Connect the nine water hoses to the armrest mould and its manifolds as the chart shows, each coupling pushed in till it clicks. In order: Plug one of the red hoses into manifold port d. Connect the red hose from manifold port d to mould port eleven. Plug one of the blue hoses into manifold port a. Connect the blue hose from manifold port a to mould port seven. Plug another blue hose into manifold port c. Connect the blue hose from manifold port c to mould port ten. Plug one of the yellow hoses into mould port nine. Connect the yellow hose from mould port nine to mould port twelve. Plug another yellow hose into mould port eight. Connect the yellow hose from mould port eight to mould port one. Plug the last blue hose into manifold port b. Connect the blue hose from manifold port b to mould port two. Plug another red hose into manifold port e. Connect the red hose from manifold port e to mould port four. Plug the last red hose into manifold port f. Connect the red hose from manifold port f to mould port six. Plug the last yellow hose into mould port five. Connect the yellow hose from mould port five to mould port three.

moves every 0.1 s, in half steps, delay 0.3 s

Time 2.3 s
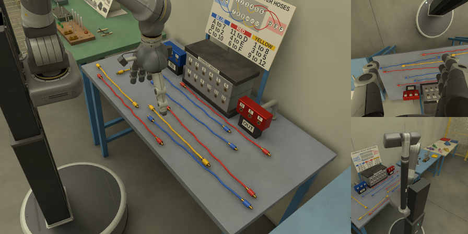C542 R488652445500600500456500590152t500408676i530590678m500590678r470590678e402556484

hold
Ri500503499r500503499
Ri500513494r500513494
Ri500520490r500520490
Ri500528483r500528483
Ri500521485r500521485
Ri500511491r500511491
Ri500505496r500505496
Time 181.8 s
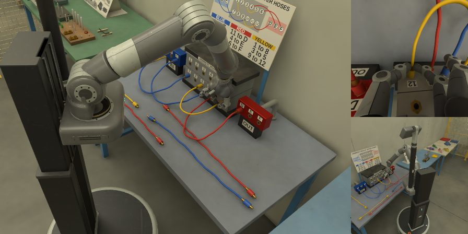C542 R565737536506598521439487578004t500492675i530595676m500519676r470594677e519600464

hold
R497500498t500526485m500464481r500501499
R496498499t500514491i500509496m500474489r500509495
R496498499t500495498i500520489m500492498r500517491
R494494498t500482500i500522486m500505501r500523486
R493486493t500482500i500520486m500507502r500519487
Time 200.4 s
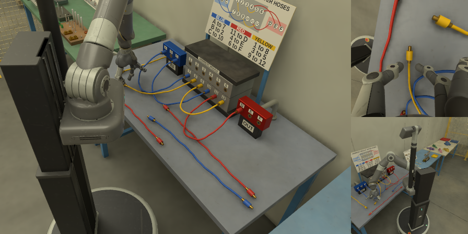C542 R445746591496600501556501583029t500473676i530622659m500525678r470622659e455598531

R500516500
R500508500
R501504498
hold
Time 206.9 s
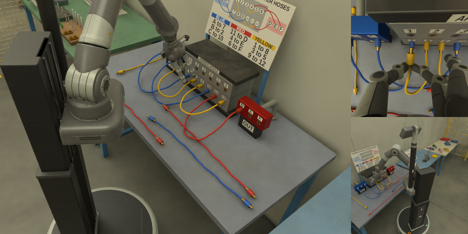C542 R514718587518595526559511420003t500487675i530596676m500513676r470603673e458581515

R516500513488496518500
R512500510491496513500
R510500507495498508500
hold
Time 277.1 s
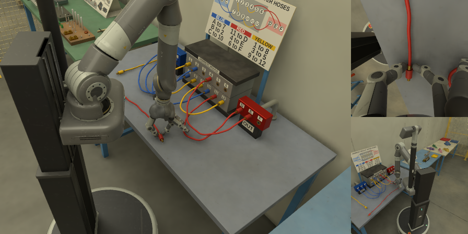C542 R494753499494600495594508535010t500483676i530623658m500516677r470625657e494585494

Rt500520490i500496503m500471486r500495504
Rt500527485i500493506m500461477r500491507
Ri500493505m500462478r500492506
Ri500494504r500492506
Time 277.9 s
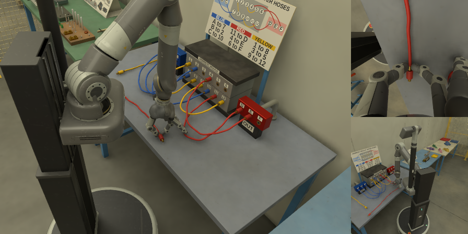C542 R494753499494600494593508535004t500487675i530611668m500514676r470617664e494586495

R505418510502496494500r500492505
R520410520498492499500i500497502r500492505
R533410533497488498500r500492504e471446412
R541412543497484498500
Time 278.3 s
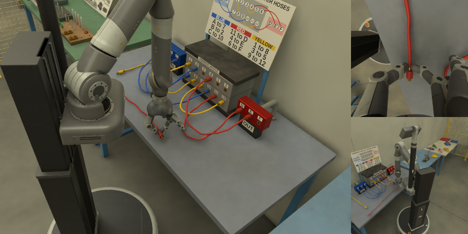C542 R494744500501600496593501536004t500487675i530602673m500514676r470607670e482574491

R548414541497480498500i500501499
R556416534498478496500r500496501
R562418526499478497500
R565418518501478498500i500498501r500498501
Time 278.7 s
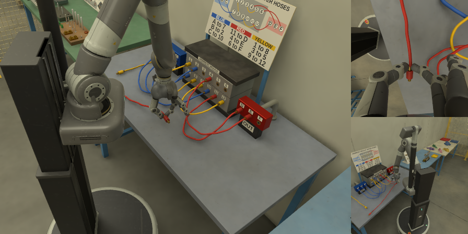C542 R501724507504600495589499545004t500487675i530601674m500514676r470598675e475564475

R569418511501476498500
R571420505503476499500
R572422504502476501500
R574424500502476501500
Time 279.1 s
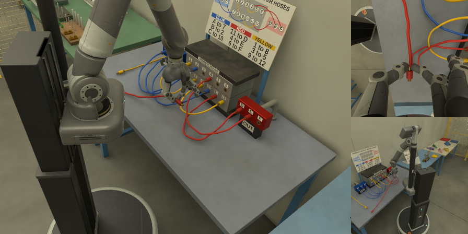C542 R515706512507600496580497560004t500487675i530601674m500514676r470595676e469560466

R575424499503476499500
R575426491503476499500
R576430485502478501500
R580434480502478501500
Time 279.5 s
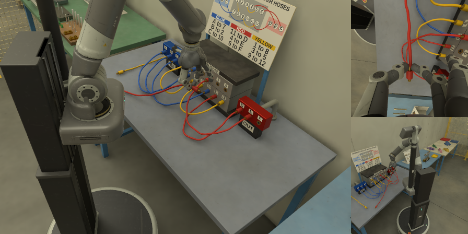C542 R531688513508600499567496574004t500487675i530599675m500514676r470595676e467559461

R581438474502478501500
R581442467503480499500
R581446460503482499500
R581450453502484501500
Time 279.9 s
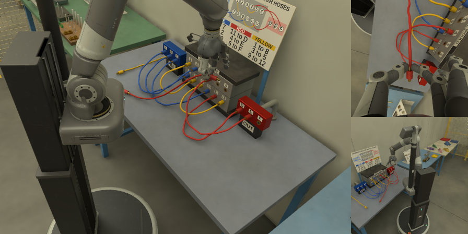C542 R548673509507600502553494585004t500487675i530599675m500514676r470595676e471560458

R583456449502486501500
R582462444503488499500
R580466440503488499500
R579472434503488499500
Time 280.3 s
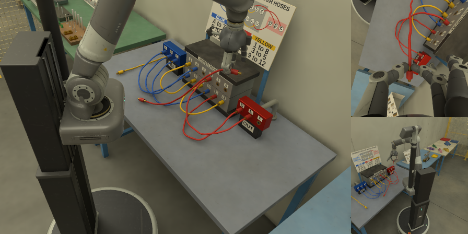C542 R566661500506600505541493591004t500487675i530599675m500514676r470595676e479563454

R580482433503486499500
R576502435501480498500
R569524438501472498500
R551546452503468499500
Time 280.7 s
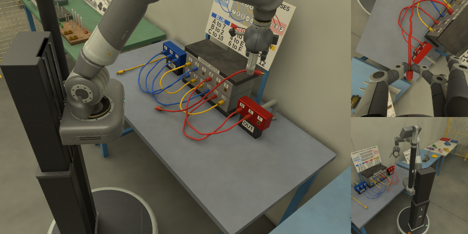C542 R583654487505600508532491594004t500487675i530599675m500514676r470595676e489569449

R528566468503466499500
R509582487501464498500
R493590500501464498500
R483596508501464498500
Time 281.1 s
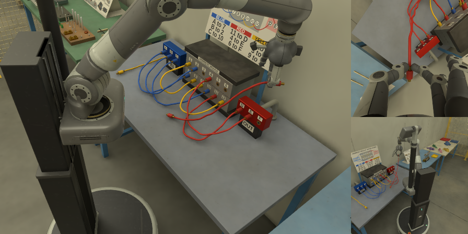C542 R596661475503599511511489599004t500487675i530599675m500514676r470595676e500578444

R477600514502464497500
R475600517502466497500
R472598517501468498500
R474598519501468498500
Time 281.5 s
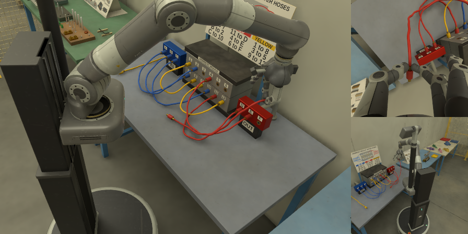C542 R594682475500599512483488598004t500487675i530599675m500514676r470595676e505582440

R475600520503468499500
R480600520503468499500e536546488
R485598523503470499500e538552493
R499582528501478498500e537552505
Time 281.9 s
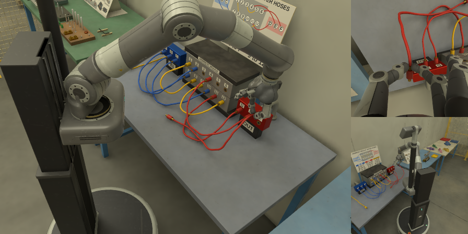C542 R589704479498599513458487590004t500487675i530599675m500514676r470595676e511589438

R516560530501486498500
R522536524
R519520515500498500500
R510508507
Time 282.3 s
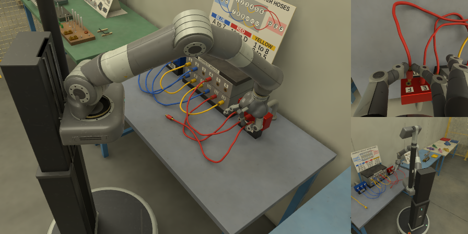C542 R587724484495599513441486580004t500487675i530599675m500514676r470595676e519601439

R503502502
hold
hold
hold
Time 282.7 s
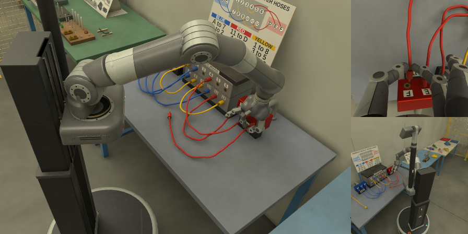C542 R591728487494599513440486579004t500487675i530599675m500514676r470595676e521605441

R502498501
R505498503500502500500
R508500505500504500500
R511500505
R511498505497504501500
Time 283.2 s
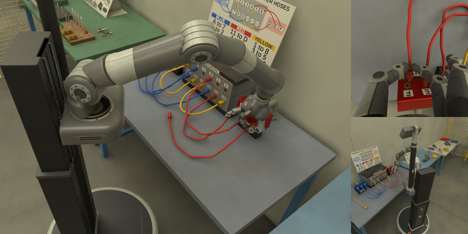C542 R591728488495599514440486579004t500487675i530599675m500514676r470595676e521605441

R509498504
R509500504500504500500
R511500505
R510500507
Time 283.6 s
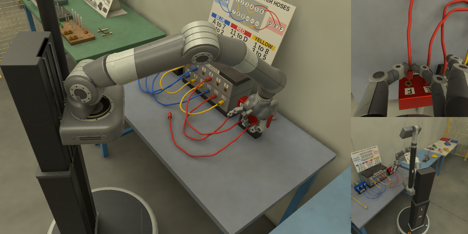C542 R593728489495599513442487581004t500487675i530599675m500514676r470595676e522606443

R507498507501498498500
R507498507502496497500
R507498507503494495500
R509498508503494495500
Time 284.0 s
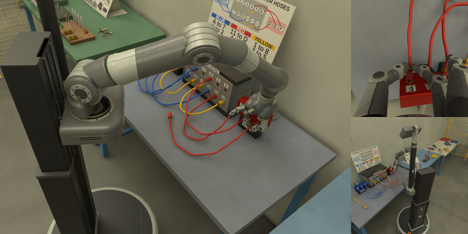C542 R595728490495599513443486581004t500487675i530599675m500514676r470595676e523608444

R510498511503494495500
R510496514503496495500
R511496512
R515496514504498498500
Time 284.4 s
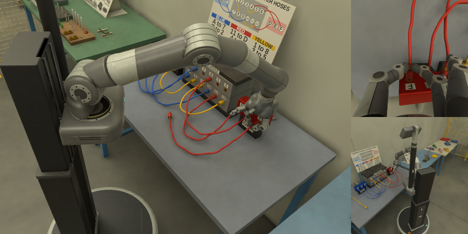C542 R597727491497599515440487579004t500487675i530599675m500514676r470595676e523608443

R515498517
R519496519
R520496520
R520496520
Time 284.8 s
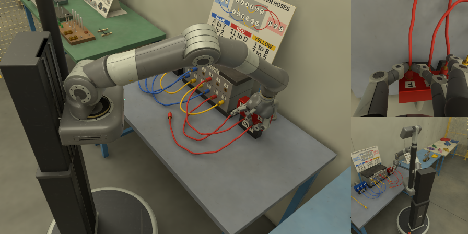C542 R597727491498599516439486578004t500487675i530599675m500514676r470595676e524609443

R524496522
R503502502500500500500
hold
hold
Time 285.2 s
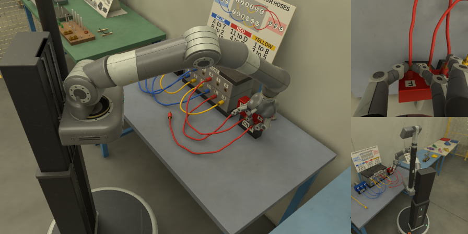C542 R598728492497599516439485578004t500487675i530599675m500514676r470595676e524610444

hold
R505500503
hold
R503500502
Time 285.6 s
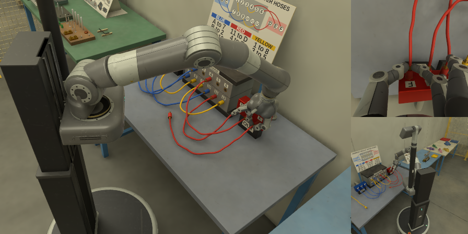C542 R598728492497599516438485577004t500487675i530599675m500514676r470595676e524610443

R500500500
R498500499
R497500498
hold
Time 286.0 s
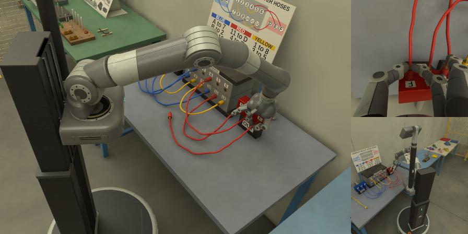C542 R598728492497599516438485577004t500487675i530599675m500514676r470595676e524609443

hold
Rt500524487m500464480r500501500
R497498498t500514493i500508495m500477489r500510495
R497496498t500497499i500515491m500498499r500523486
R494494498t500487501i500523484m500510502r500522486
R492486495t500487501i500518486m500512502r500518487
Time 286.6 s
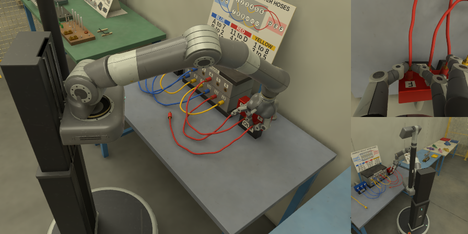C542 R598728492497599516439486578004t500487675i530599675m500514676r470596676e524609443

R487474491t500488501i500509492m500512502r500511491
R470450490498494499500t500495500i500505496m500505500
R452430493498486499500m500501500
R434424510497482501500
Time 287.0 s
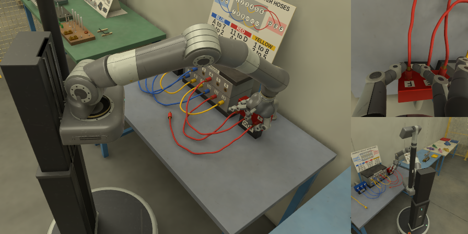C542 R597725491497599516439486578023t500476676i530621660m500522678r470620661e522606442

R422434525496480499500
R411452538496478499500
R406468541496476499500
R402480544496474499500
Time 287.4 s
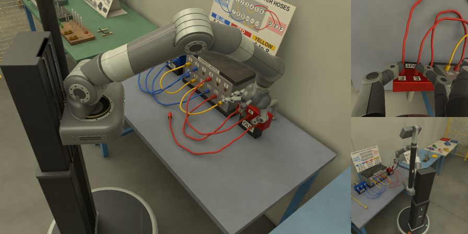C542 R585711491497599514431488571029t500473676i530625657m500525678r470624657e512590440

R402490544496472499500
R400496544497472501500
R400500544498472499500
R401500543497472498500
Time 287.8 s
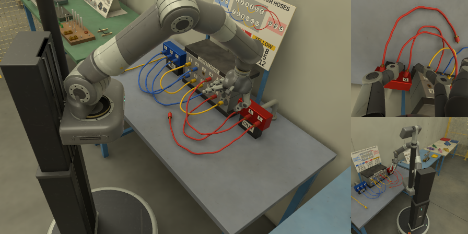C542 R564705500497599510418491557029t500473676i530625657m500525678r470625657e501579444

R400500544497472498500
R402504544497472498500
R403514542497472498500
R409532541498474496500
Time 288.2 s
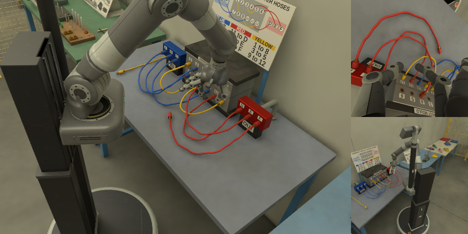C542 R542705510497600507408495538029t500473676i530625657m500525678r470625657e493572449

R416552538499474497500
R427570531498476499500
R439582525499478497500
R448590521499478497500
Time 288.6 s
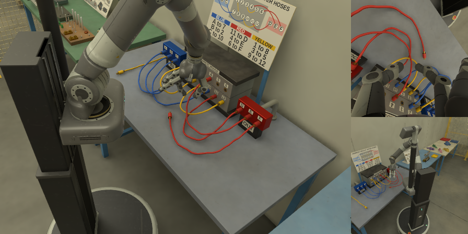C542 R522710519499600504402498519029t500473676i530625657m500525678r470625657e490570457

R456590519499482497500
R469580515499488497500
R480566509501492498500
R492546502
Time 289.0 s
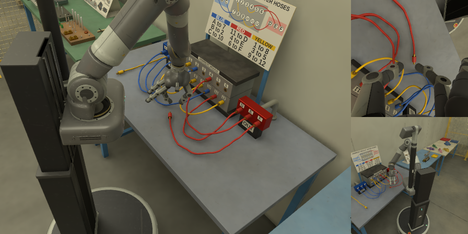C542 R509729524500600503400500501029t500473676i530625657m500525678r470625657e497578472

R498528499
R501512498
hold
R500500500
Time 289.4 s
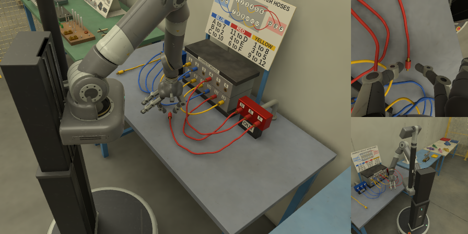C542 R505742526501600503400501497029t500473676i530625657m500525678r470625657e500584482

R500500500
hold
hold
R500508500
R502520501500502500500
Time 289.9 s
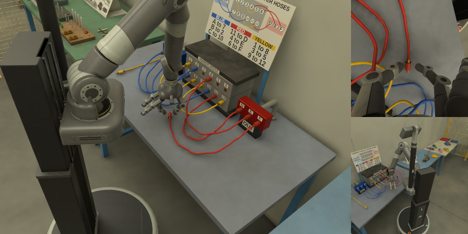C542 R505743526501600503400501497029t500473676i530625657m500525678r470625657e500584482

R503530502
R502534501501502498500
R502530501
R500522500
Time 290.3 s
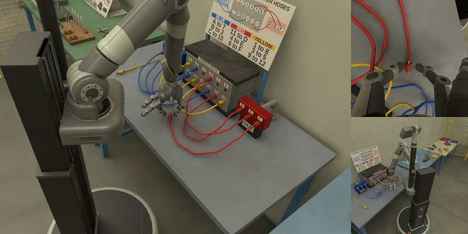C542 R505747526501600503400501498029t500473676i530625657m500525678r470625657e501587485

R500514500
R500510500
hold
hold
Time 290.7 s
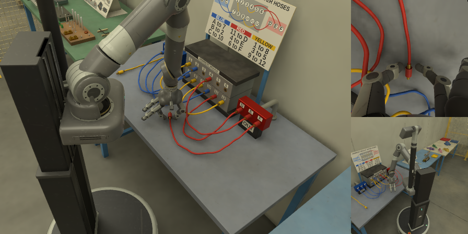C542 R505752527501600504400502498029t500473676i530625657m500525678r470625657e501590491

R501502498t500504500m500497500
R501502498499500497500m500496500
R499504497500500493500t500504500
R498506499499500490500t500504500m500497500
R500506500499502490500t500504500m500497501
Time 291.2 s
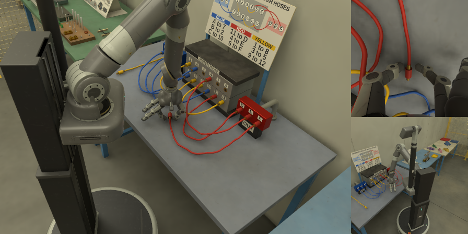C542 R505753526502600504400502498026t500474676i530625657m500523677r470625657e501590492

R503506499500500493500t500504500
R504506501499500494500t500504500
Rt500504500m500499502
Rt500504500m500499502
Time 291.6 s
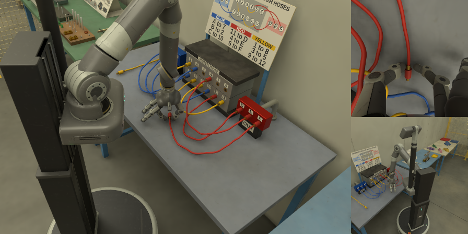C542 R505753526507600504400507498017t500479676i530625657m500519676r470625657e491588501

Rt500504500m500499502
Rt500504500m500499502
Rt500499500m500503502
Rt500508496i500497502m500489496r500497503
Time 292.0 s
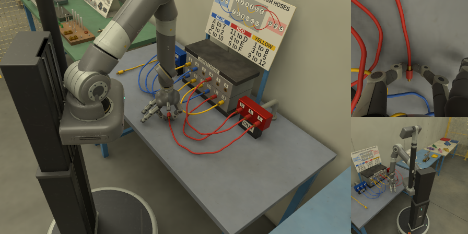C542 R505753526508600503400508498009t500484676i530625657m500516676r470625657e490588503

Rt500518491i500494505m500474488r500493506
Rt500526486i500493506m500464479r500493506
Ri500492506m500465481r500492506
Ri500492506r500492506
Ri500492506r500492506
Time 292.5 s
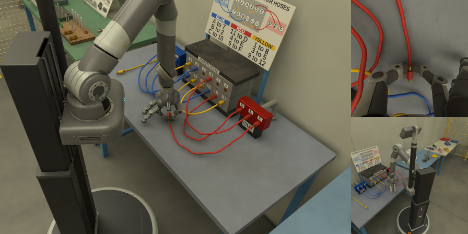C542 R505753526509600503400509499005t500486674i530621660m500514675r470620661e489588503

Ri500492505r500492505
Ri500492505r500492505
Ri500492505r500492505
R503502499i500492505r500492505
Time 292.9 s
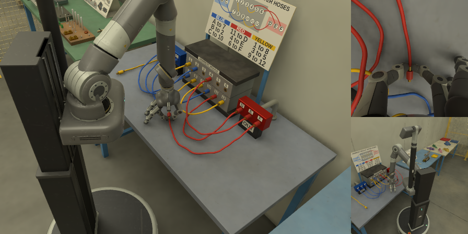C542 R505753526509600503400509499004t500486674i530612667m500514675r470611667e489588504

R503496499501500503500i500492505r500492505
R504486501500500507500
R506480502502500508500i500493504r500496502
R502472501502500508500
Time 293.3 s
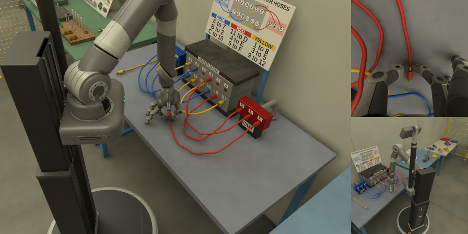C542 R505753526508600503400508498004t500486674i530607670m500513675r470604672e492588500

R501448503501502506500
R509422504501506503500i500497501r500499500
R523412508499516504500
R536416514498526506500i500498501r500498501
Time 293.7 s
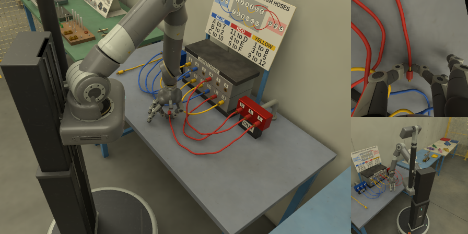C542 R505748527502600504400502499004t500486674i530599675m500513675r470598675e500585485

R548430514500532507500i500497501r500497501
R554444512500534507500
R561456506501536506500
R560466503501536506500
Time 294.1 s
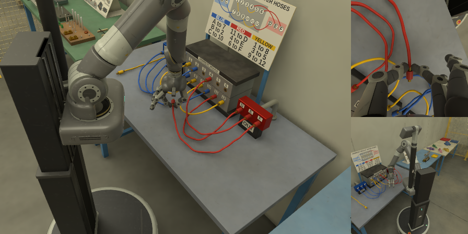C542 R511729529500600503401500513004t500486674i530597676m500513675r470597676e498578471

R559470500501536506500
R560472499504536505500
R559474498504534505500
R558474495502534504500
